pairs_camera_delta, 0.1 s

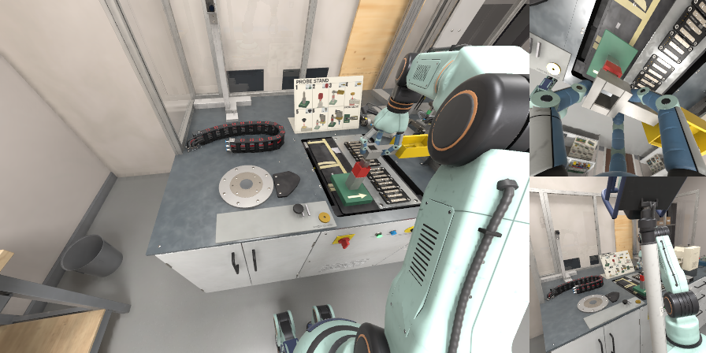R 399 -99 630, 6 67 74, 99 -15 6, 45, tips 0 -48 146, 19 12 145, -18 11 145. Base. Camera 1497, 0 -67 -74

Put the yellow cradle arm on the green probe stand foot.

position x=+1 y=+3 z=+2 rotation rx=+0.0 ry=+0.5 rz=-0.9 grip=-15 thumb thumb_x=+0 thumb_y=+32 thumb_z=-9 index index_x=-10 index_y=-22 index_z=-10 middle middle_x=+11 middle_y=-22 middle_z=-12 | base forward=+0 left=+0 turn_left=+0.0
